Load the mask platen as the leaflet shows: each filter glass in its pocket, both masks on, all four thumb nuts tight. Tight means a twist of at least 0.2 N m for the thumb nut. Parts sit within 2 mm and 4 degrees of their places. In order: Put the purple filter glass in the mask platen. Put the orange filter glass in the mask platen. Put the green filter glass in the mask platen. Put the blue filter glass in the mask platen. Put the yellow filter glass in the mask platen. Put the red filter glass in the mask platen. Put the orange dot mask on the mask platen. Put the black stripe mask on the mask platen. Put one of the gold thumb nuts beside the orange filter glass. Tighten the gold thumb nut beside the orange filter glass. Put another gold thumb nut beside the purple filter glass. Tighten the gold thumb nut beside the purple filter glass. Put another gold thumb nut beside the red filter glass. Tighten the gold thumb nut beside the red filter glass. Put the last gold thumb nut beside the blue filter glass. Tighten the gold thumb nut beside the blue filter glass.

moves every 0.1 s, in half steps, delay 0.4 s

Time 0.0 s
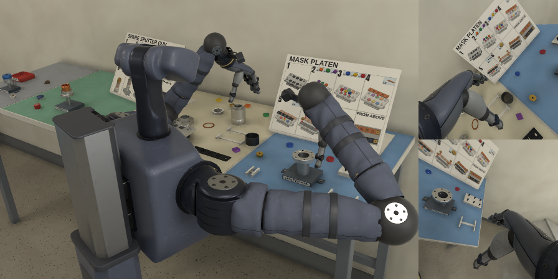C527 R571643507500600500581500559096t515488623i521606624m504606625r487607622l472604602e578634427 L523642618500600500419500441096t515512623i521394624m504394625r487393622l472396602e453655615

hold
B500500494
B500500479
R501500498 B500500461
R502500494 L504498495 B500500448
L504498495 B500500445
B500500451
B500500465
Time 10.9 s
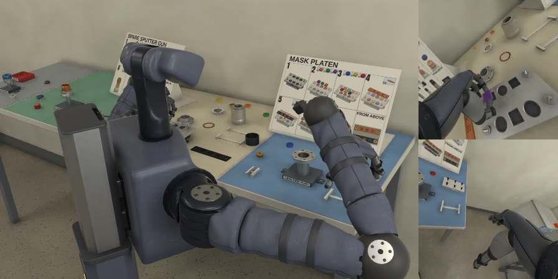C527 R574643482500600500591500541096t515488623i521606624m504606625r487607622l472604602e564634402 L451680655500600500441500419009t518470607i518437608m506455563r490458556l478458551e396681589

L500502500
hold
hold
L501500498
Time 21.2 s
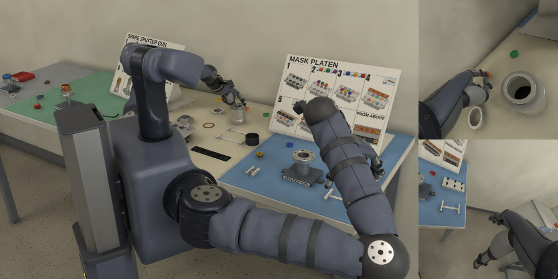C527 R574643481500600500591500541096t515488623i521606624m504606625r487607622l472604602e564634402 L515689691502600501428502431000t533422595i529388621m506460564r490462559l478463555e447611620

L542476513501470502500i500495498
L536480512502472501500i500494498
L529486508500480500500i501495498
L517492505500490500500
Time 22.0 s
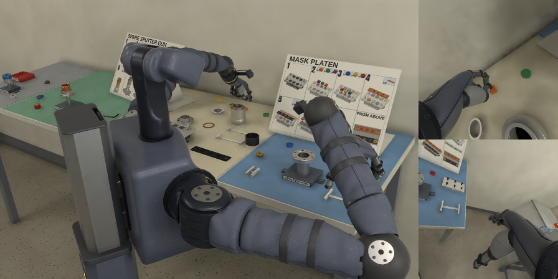C527 R574643481500600500591500541096t515488623i521606624m504606625r487607622l472604602e564634402 L525682695498600498448498415000t533422595i529391622m506460564r490462559l478463555e465608617

Lt500503503i499500501
Lt498518517i495501502m500500502
Lt493548531i490502502m500499505r500500502l501499501
Lt487573526i491504502m500497508r500500503
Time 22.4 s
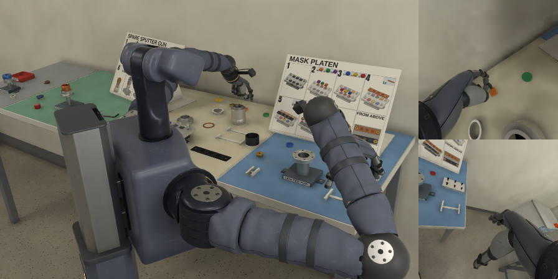C527 R574643482500600500591500541096t515488623i521606624m504606625r487607622l472604602e564634402 L526681695498600498449498414000t533422595i529391621m506460564r490462559l478463555e466608616

Lt486566512i492504501m501498507r500498506l501499504
Lt489545498m500498505
Lt494522496i497501500m500499503
Ll500499501
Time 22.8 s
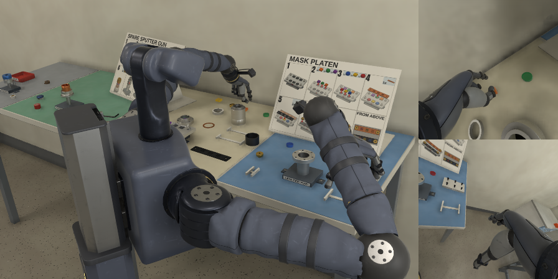C527 R574643482500600500591500541096t515488623i521606624m504606625r487607622l472604602e564634402 L526681695498600498449498414000t531440613i524391623m506460566r490462559l478463555e466608616

Lr500500501
L500478500
L500442500
L499424481500502500500e471460492
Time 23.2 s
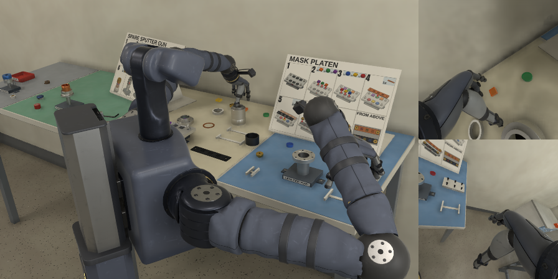C527 R574643482500600500591500541096t515488623i521606624m504606625r487607622l472604602e564634402 L526681695498600498449498414070t516511624i516394624m506457574r490460565l479462559e466608616

L498434446500508500500e449442488
L496446422500514500500
L496450416500516500500
L496452416500514500500
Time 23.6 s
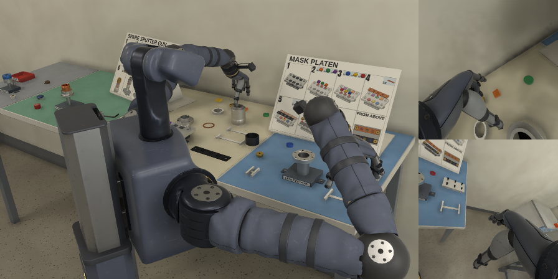C527 R574643482500600500591500541096t515488623i521606624m504606625r487607622l472604602e564634402 L526673695498600499449498414072t515512623i515394624m506457574r490460566l479461559e465606616

L496450416498514501500
L496450416498516501500
L498452415498516499500e451466476
L496454414498514499500e447478481
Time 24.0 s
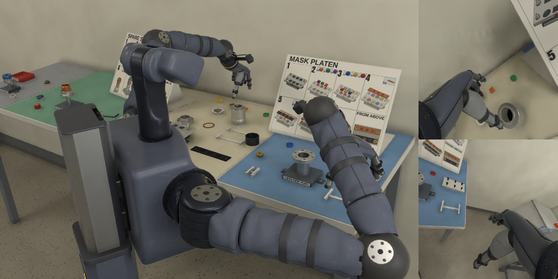C527 R574643482500600500591500541096t515488623i521606624m504606625r487607622l472604602e564634402 L526661678499600499440499420072t515512623i515394624m506457574r490460566l479461559e453592612

L496452416499514502500e448486486
L496452416499516502500
L496452416498516499500e454496487
L496450416498514499500e459496489
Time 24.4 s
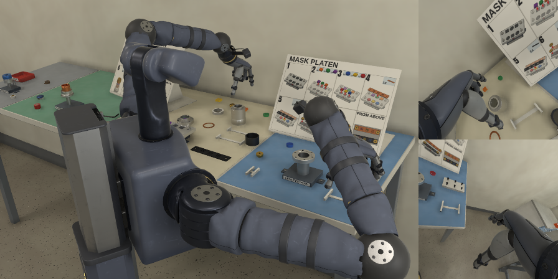C527 R574643482500600500591500541096t515488623i521606624m504606625r487607622l472604602e564634402 L525651660499600499432499427072t515512623i515394624m506457574r490460566l479461559e443582605

L496450416498514501500e467488483
L498450417498516501500e474486481
L498450417498516499500e473502493
L495450418500514500500e475504493
